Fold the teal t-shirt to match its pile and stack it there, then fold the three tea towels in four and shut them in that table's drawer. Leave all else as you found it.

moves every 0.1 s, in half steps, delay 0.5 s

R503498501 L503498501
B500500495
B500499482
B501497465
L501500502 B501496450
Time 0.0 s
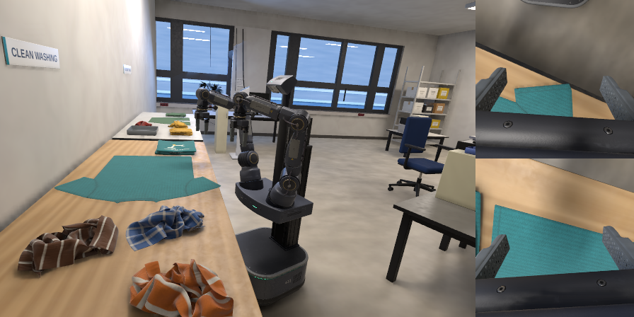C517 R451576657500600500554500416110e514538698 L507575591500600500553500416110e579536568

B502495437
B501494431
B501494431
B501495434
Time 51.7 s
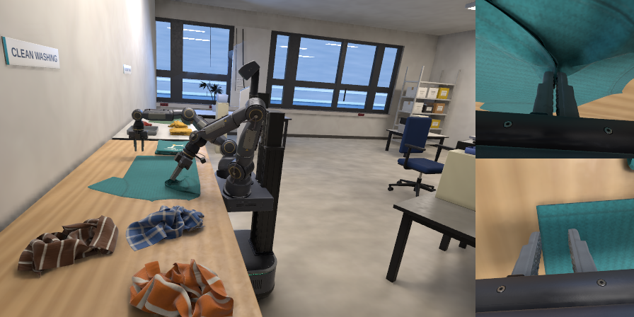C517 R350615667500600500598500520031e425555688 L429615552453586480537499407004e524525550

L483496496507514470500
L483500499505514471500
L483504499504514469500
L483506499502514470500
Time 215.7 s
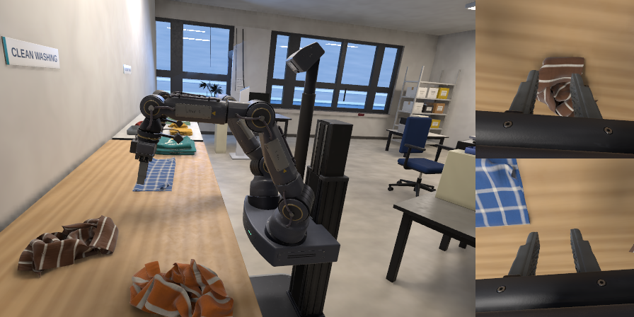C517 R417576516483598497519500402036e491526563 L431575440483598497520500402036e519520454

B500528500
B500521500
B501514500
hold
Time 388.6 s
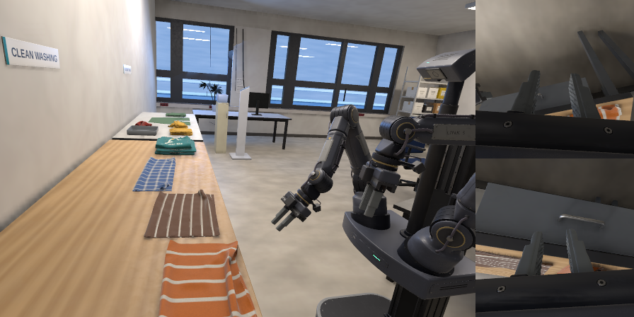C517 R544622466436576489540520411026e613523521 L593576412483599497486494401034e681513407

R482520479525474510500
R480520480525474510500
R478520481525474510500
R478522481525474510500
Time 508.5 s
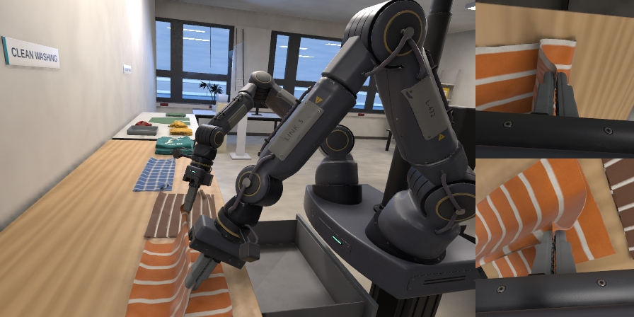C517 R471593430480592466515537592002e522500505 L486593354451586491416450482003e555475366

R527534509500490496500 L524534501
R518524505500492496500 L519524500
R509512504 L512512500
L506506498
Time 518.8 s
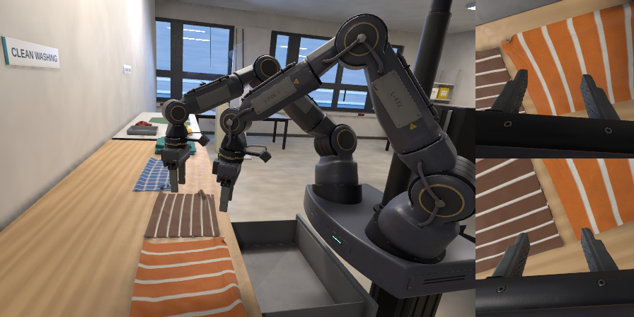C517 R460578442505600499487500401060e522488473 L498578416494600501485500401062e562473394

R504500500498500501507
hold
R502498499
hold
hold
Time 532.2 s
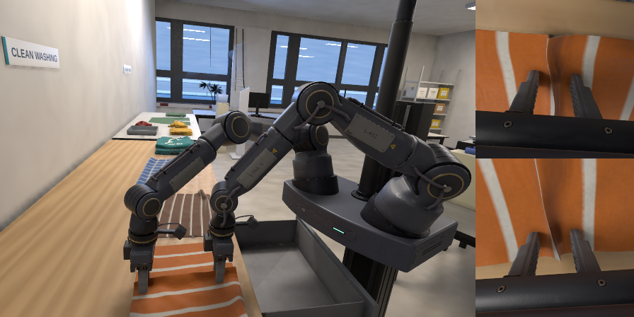C517 R449625390498600499520500402036e499529440 L496625402498600500521500402036e546505404

R504502502500500500495 L504502500500500500497
hold
hold
R503502501500500500495 L503502501500500500495
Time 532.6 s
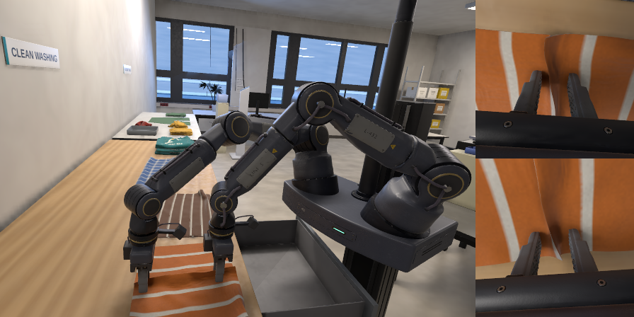C517 R449625390498600499520500402032e499529440 L496625402498600500521500402030e546505404

hold
hold
R504502500500500500495 L503502501500500500494
hold
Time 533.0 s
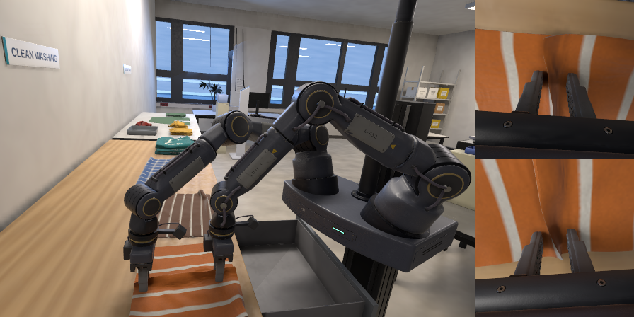C517 R449625390498600499520500402027e499529440 L496625402498600500521500402028e546505404

R504502500500500500494 L503502501500500500495
hold
hold
hold
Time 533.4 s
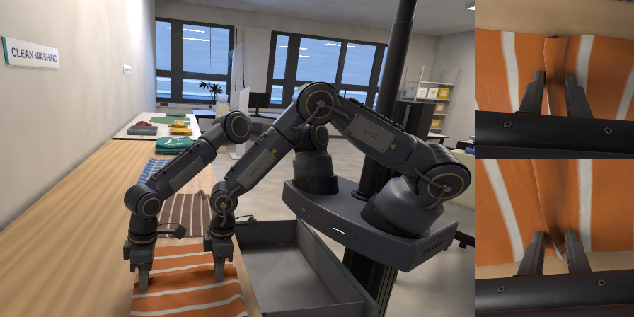C517 R449625390498600499520500402023e499529440 L496625402498600500521500402023e546505404

R503502501500498500496 L504502500500500500494
hold
R504502502500500500500
L504502500500500500497
R503502501500500500497
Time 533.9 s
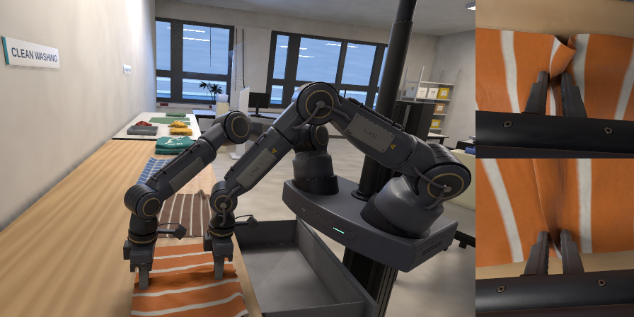C517 R449625390498600499520500402013e499529440 L496625402498600499521500402015e546505404

hold
hold
hold
hold
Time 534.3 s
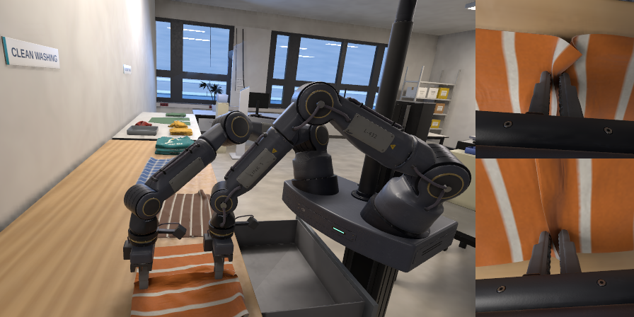C517 R449625390498600499520500402009e499529440 L496625402498600499521500402007e546505404

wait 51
R504500500
R504498500 L503500498
R506496501 L503498498
R504494502 L504496500
R503494501 L504494500
hold
hold
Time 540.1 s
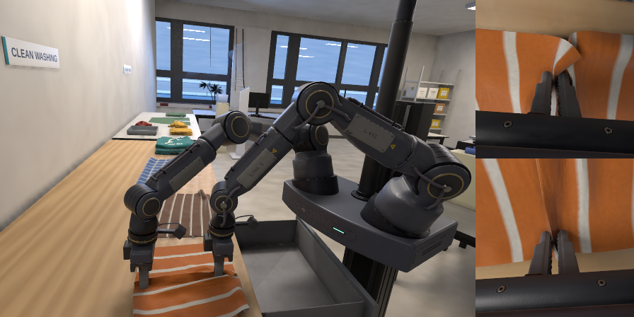C517 R449625390498600499521500402006e499529440 L496625402498600499521500402007e546505404

hold
R503488501 L503490501
R503476501 L503478501
R500464500 L503464501
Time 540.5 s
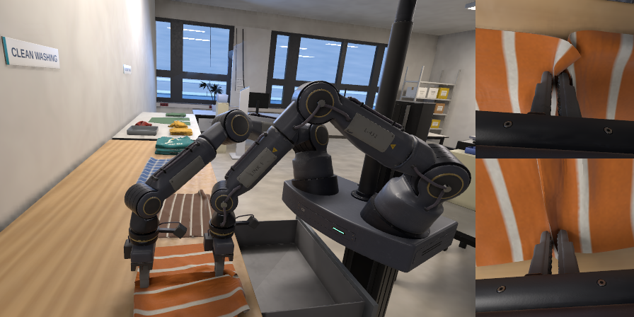C517 R450624390498600499521500402006e499528440 L496624402498600499521500402007e546504404

R501460502 L502458499
R501454502 L502454499
R504454502 L503456501
R503454501 L503454501
R503454501 L503454501
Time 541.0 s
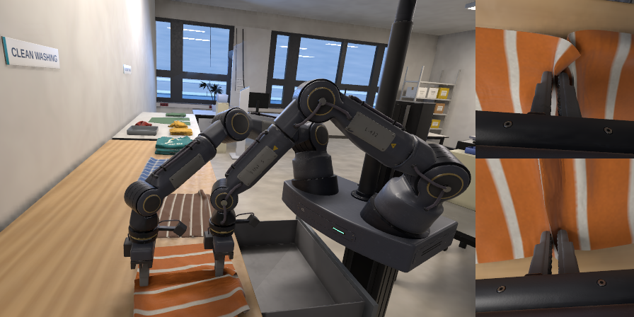C517 R449622390498600499521499402006e499526440 L496622402498600499521500402007e547502404

R503454501 L504456500
R502454503 L504456500
R503456505 L506456501
R502456503 L506456501
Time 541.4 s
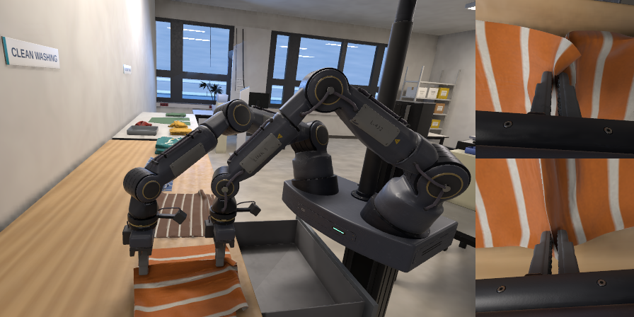C517 R449614390498600499521499402006e500520441 L496614402498600499521500402007e550497404

R501456502 L503454501
R501454502 L501454502e515482505
R501454502 L501454502
R502454503 L503456501
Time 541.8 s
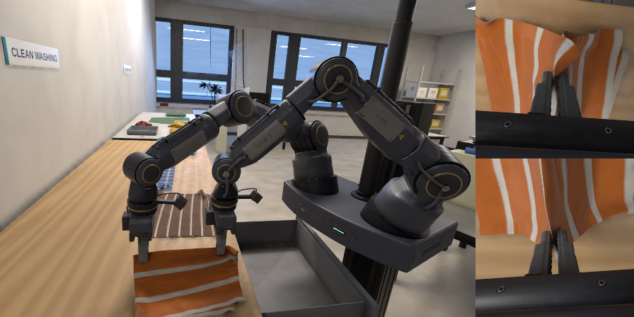C517 R449604391498600499521499402006e501514443 L496604402498600499521500402007e554491403

R502454503 L503456498
R504452502 L503456498
R504452502 L503456501
R502454503 L503456501
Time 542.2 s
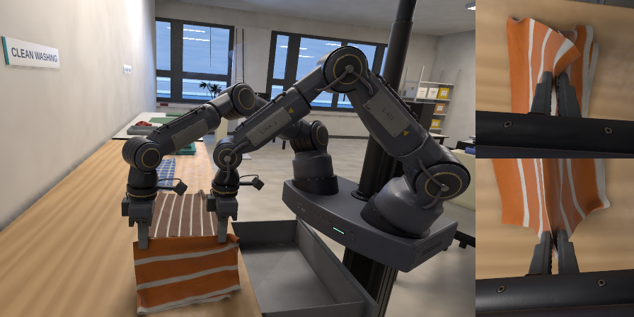C517 R449594391498600499521500402006e502508445 L496594402498600499521500402007e559485404

R502456503 L503454501
R503458501 L502456499
R503464501 L503464501
R502476499 L503476501
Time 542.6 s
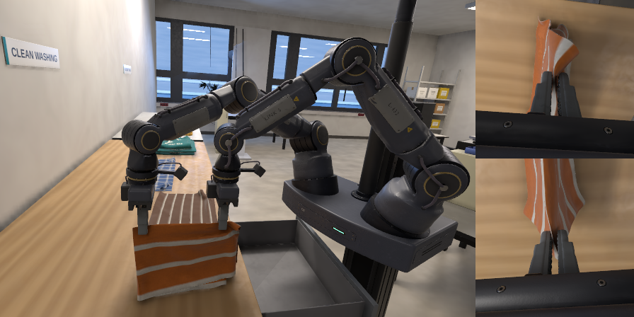C517 R449585392498600499521500402006e504503446 L497585402498600499521500402007e562481403

R503490501 L503488501
R503496501
hold
hold
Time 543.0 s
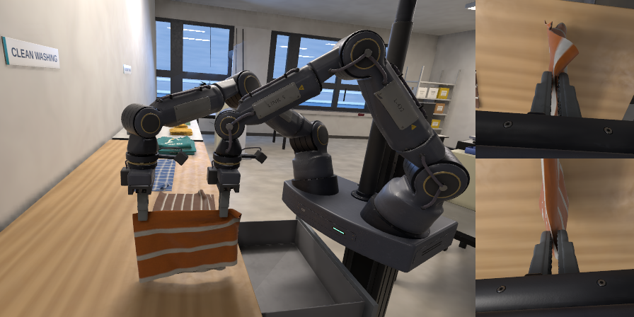C517 R449576392498600499521499402006e505500447 L496576402498600499521500402007e566477403

hold
hold
hold
hold
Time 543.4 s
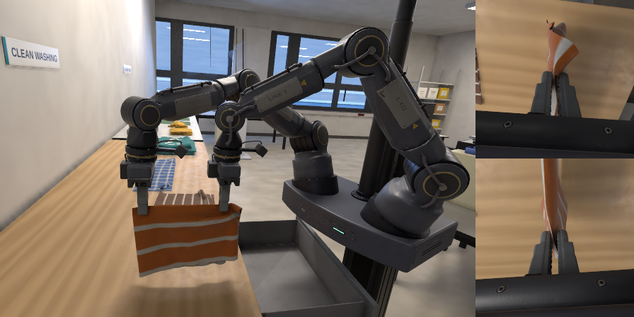C517 R449574392498600499521500402006e505500447 L497574402498600499521500402007e566477403

hold
hold
hold
hold
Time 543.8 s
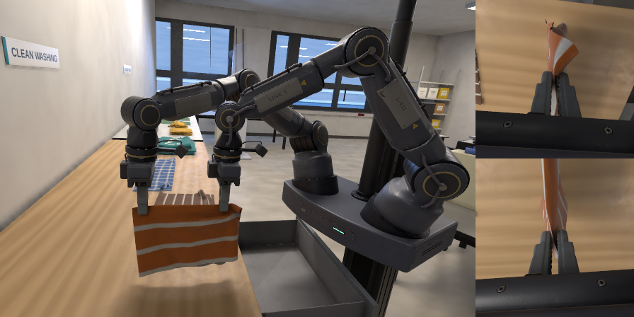C517 R449574392498600499521500402006e505500447 L497574402498600499521500402007e566477403

hold
hold
hold
hold
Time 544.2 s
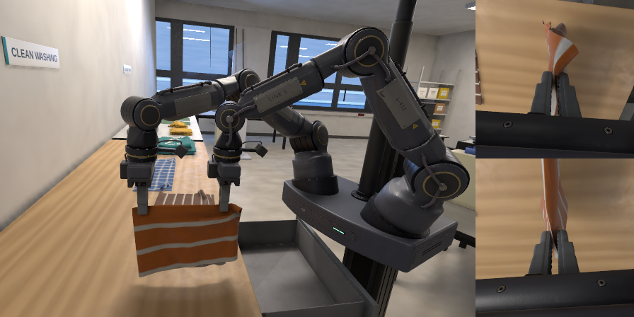C517 R449574392498600499521500402006e505500447 L497574402498600499521500402007e566477403

hold
hold
hold
hold
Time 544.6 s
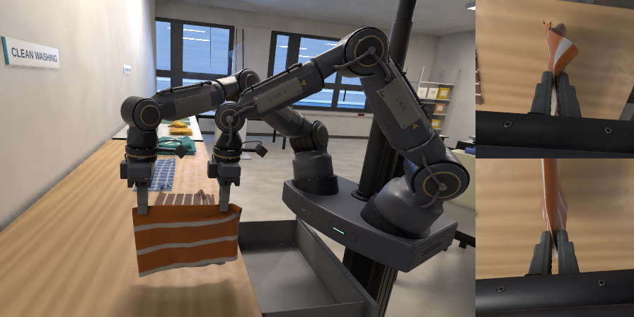C517 R449574392498600499521500402006e505500447 L497574402498600499521500402007e566477403

B499500500
B493498500
B482495501
L505496504 B469491501
B458488500
B448485500
B441483500
B437482500
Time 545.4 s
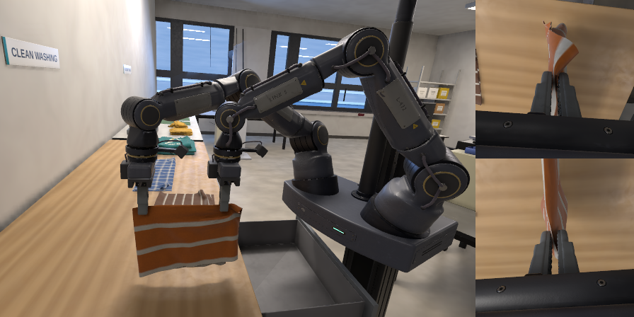C517 R450575392499600499521500402006e506500448 L497575402499600500521500402007e567477403

B435482500
B436482500
B440483500
B447485500
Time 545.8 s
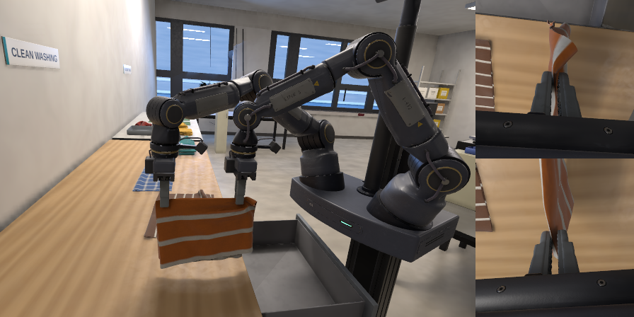C517 R461574405498600499521500402006e517499460 L509574415498600499521500402007e579476416

B455488500
B466490500
B479494500
B490497501
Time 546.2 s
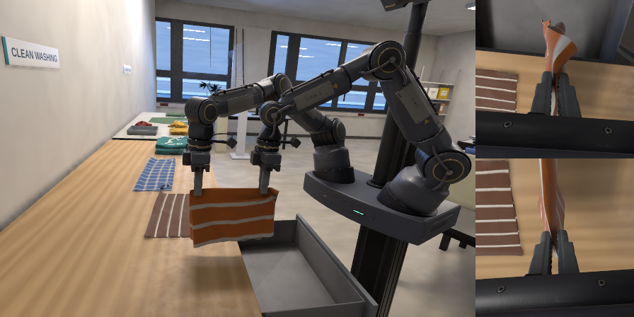C517 R480574425498600499521500402006e536500480 L527574435498600499521500402007e597477436

hold
hold
hold
hold
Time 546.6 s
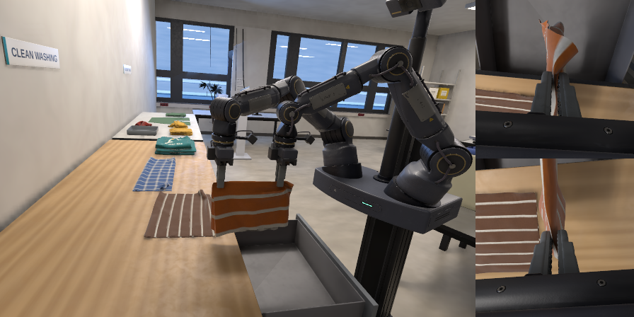C517 R493574440498600499521499402006e549501495 L541574450498600499521500402007e610477451

hold
hold
hold
hold
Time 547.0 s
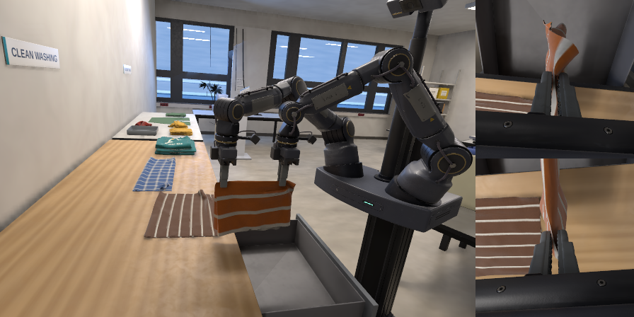C517 R495575441499600499521500402006e551501496 L542575451499600499521500402007e611477453

L503498501
hold
hold
hold
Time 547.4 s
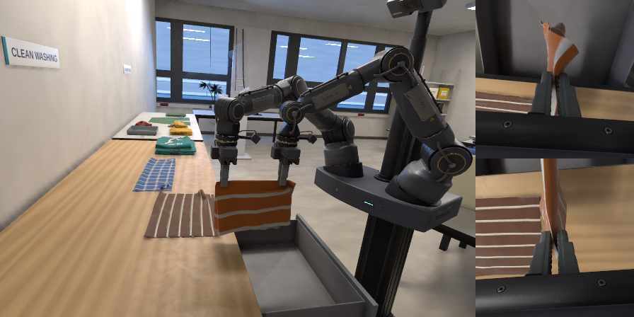C517 R495574442498600499521500402006e551500497 L542574452498600499521500402007e612477453

hold
hold
hold
hold
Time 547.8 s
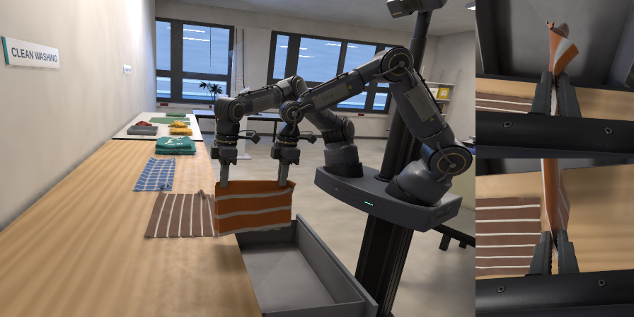C517 R495574442498600499521500402006e551500497 L542574452498600499521500402007e612477453

hold
hold
hold
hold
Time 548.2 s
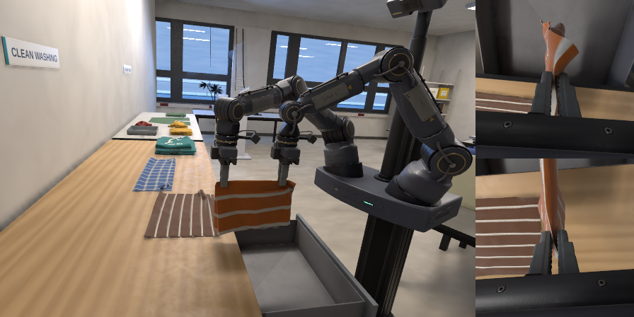C517 R495574442498600499521500402006e551500497 L542574452498600499521500402007e612477453

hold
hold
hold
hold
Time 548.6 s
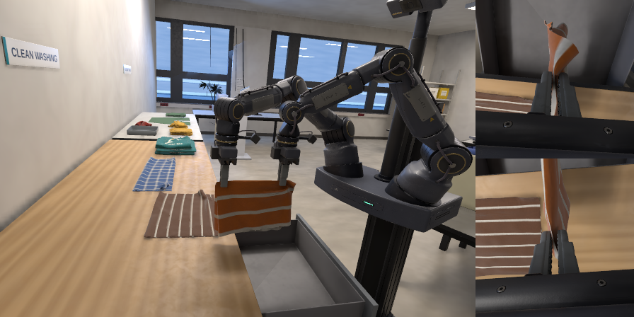C517 R495574442498600499521500402006e551500497 L542574452498600499521500402007e612477453

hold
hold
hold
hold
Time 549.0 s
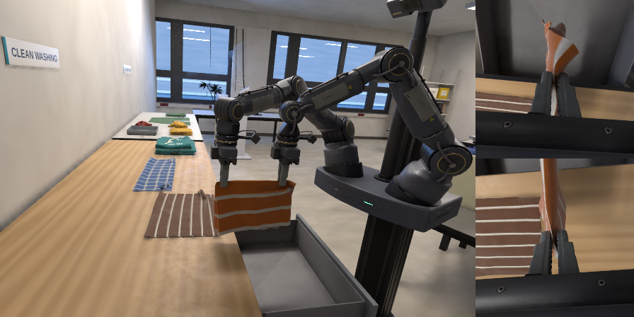C517 R495574442498600499521500402006e551500497 L542574452498600499521500402007e612477453

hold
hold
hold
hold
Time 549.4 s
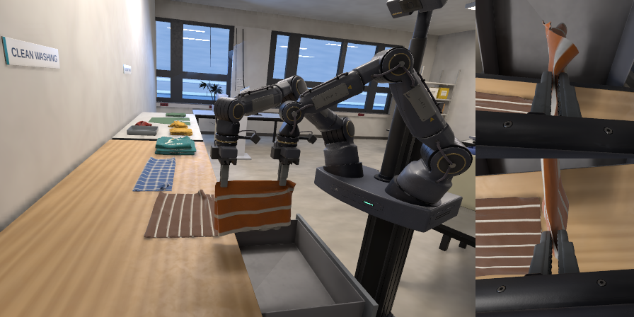C517 R495574442498600499521500402006e551500497 L542574452498600499521500402007e612477453

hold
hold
R516498511 L515500509
R530498521 L529500519
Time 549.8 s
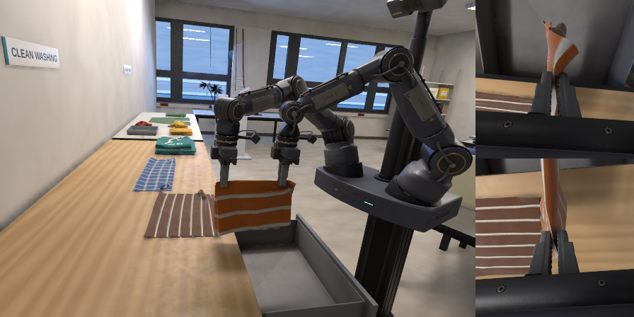C517 R495574442498600499521500402006e551500497 L542574452498600499521500402007e612477453

R541498535499500503500 L541502531
R549502543 L546502539
R548506545 L547506544
R546508546501500502500 L547506548
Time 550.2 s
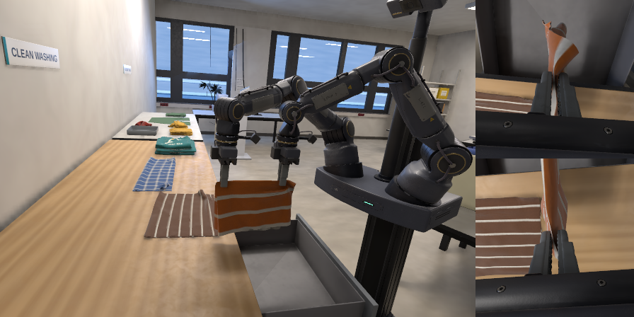C517 R495574442498600499521500402006e551500497 L542574452498600499521500402007e612477453

R540510548 L542508547
R537510547499500503500 L538508549
R533512548 L532510551
R527512547 L528510548
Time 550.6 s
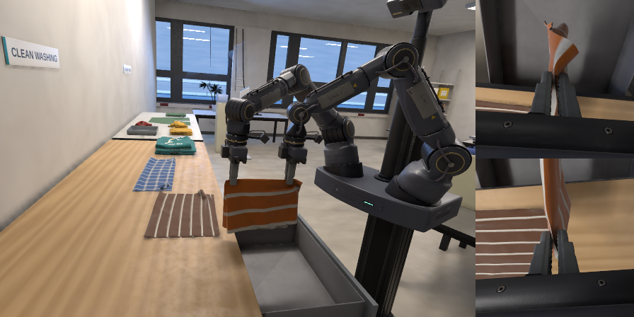C517 R503575449497600499521499402006e554490503 L550575459498600499521500402007e616473455

R522516550501500502500 L524514549
R516516551 L518514548
R514518555 L514518552502502499500
R514520560 L512522559
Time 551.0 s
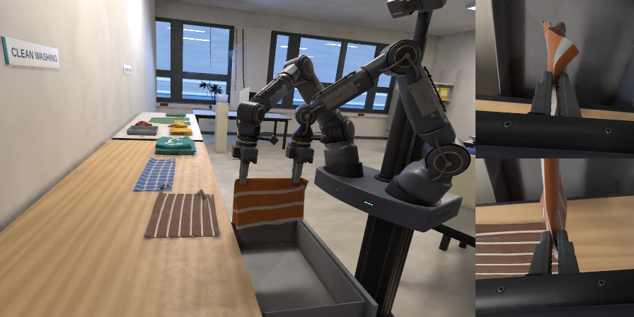C517 R511577459495600499521500402006e558482511 L558577469498600499521500402007e621471460

R513526561 L510530560
R509530563 L511534562
R507534560 L509536558
R505538552 L504536554501500502500
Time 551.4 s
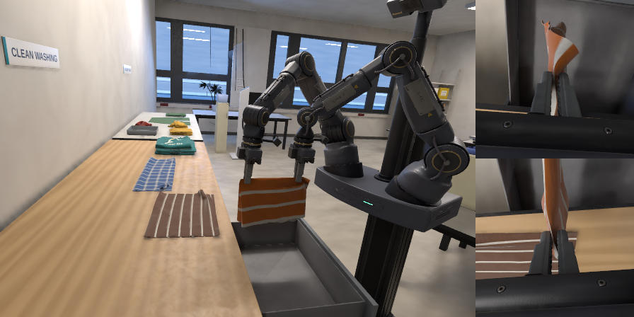C517 R515581469495600499521500402006e560477517 L562580479499600499521500402007e622471466

R505540542 L502536544
R502540532 L501538535
R501540521 L502542525
R500544514 L501546516
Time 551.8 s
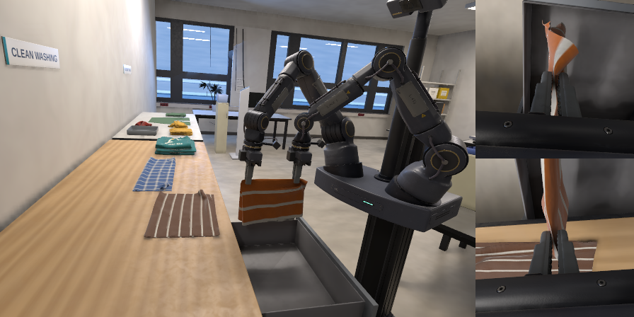C517 R516587482495600499521500402006e561476524 L564587492499600500520500402007e620474473

R500550512 L500550512
R499552513 L501554509
R500556512 L503558508
R501560509 L504560507
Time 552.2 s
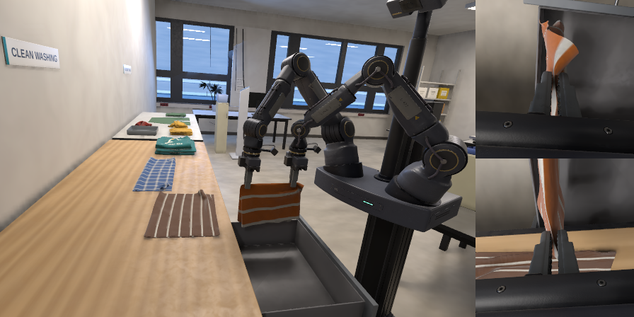C517 R516597491495600499521500402006e557478526 L563596501499600500521500402007e616481481

R500564504 L503564505
R500562500 L501564502
R502552499 L503552501
R503536501 L503534501
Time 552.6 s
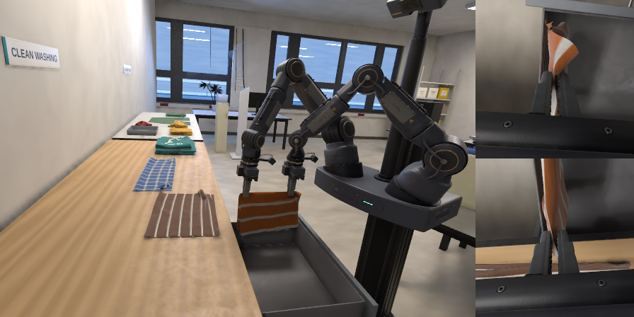C517 R516608493495600499521500402006e552484523 L563608503499600500520500402007e611489485

R503516501
L503504501
hold
hold
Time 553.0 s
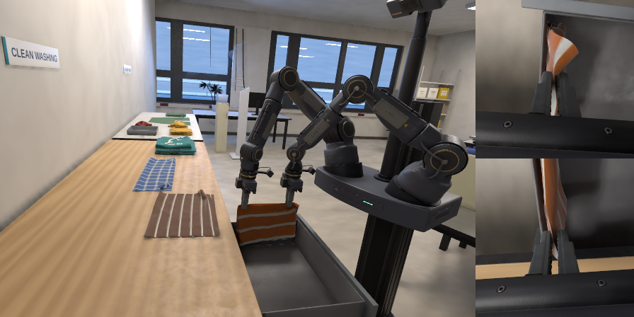C517 R516620494495600499521500402006e547491520 L563619504499600500520500402007e607495487

hold
hold
hold
hold
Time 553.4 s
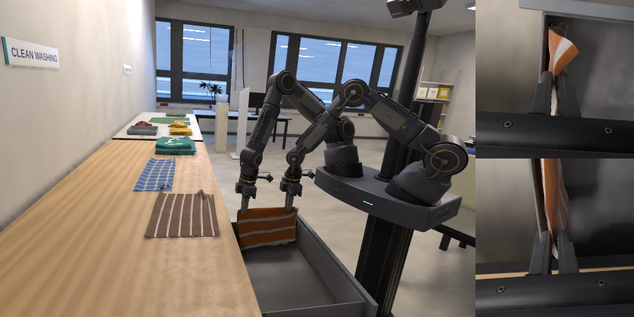C517 R516623494495600499521500402006e545495518 L563623504498600500520500402007e605499488

hold
hold
R502498499 L503500498
R503504493 L503504493
